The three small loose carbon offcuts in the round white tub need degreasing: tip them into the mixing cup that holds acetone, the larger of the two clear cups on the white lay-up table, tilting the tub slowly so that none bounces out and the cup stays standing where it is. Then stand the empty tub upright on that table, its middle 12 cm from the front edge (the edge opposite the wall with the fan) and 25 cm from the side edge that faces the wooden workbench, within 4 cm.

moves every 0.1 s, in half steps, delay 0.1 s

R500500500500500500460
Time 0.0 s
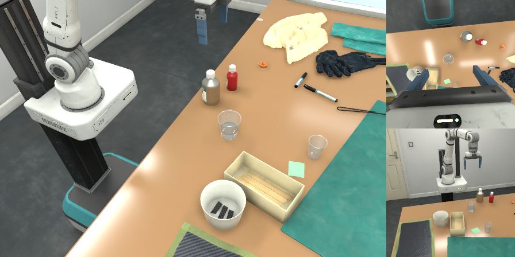C546 R507613449500600499549500587110e416555471

R499504496500498502460
R499510490498494502460
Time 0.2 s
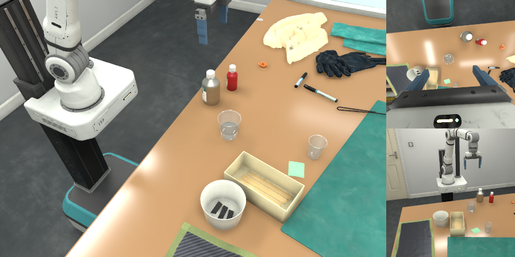C546 R507613449500600499549500587104e416555471

R497522476497488507460
R492536461497482510460
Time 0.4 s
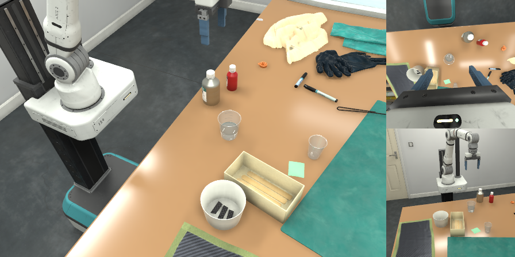C546 R507614448499600499546502589086e417555471

R492548445496476515460
R493554436494470517467
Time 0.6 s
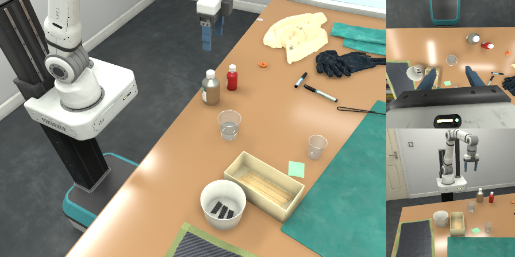C546 R506619443495600498539504592068e419556469

R494556430493468519500
R494558426493468519500
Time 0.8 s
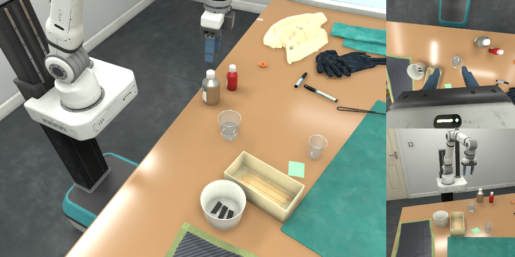C546 R505625436488599494528509596050e422557467

R491558424493468519500
R489558425493466519500
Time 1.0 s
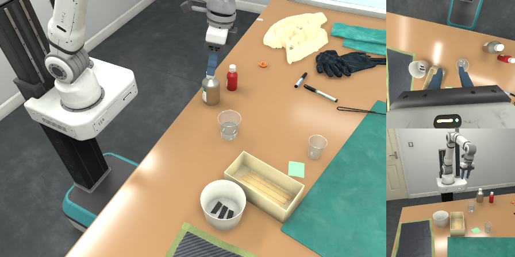C546 R504631428482598490516513598040e427560464

R489558425493466519500
R489558423493468519500
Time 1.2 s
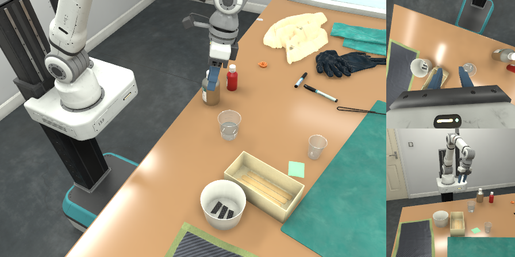C546 R503637420477596485502516599040e431562461

R489556421493468519500
R491554421493466519500
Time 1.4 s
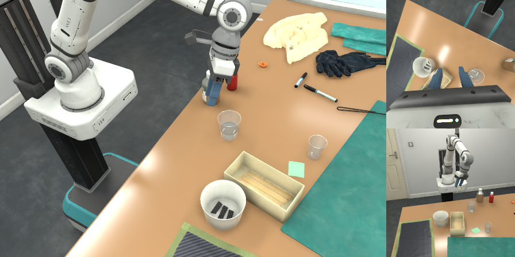C546 R502644411472594480489517598040e434565458

R493554422493466519500
R495556422493468519500
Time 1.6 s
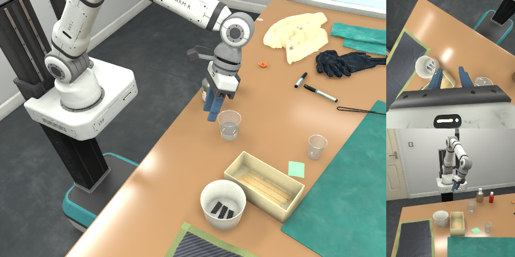C546 R501650403468591474476518595040e438568455

R495558424493468519500
R494558426493466519500
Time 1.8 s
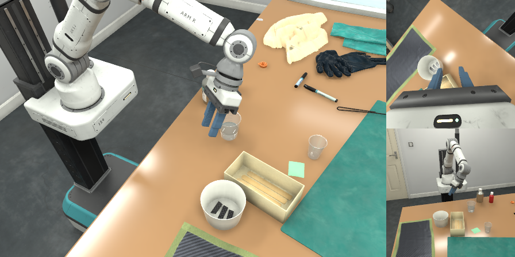C546 R500656395465588468463518591040e441572452

R492558428493466519500
R492560430493466519500
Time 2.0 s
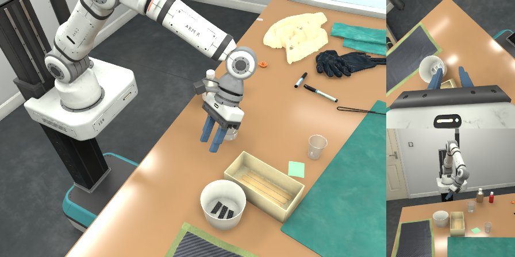C546 R500662387463585462451517585040e444575449

R493560436492468517500
R493556449494474515500
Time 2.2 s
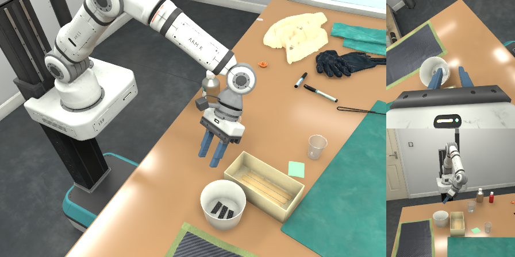C546 R499669379462581455439515578040e447579446

R493542467495480511500
R495528480497486507500
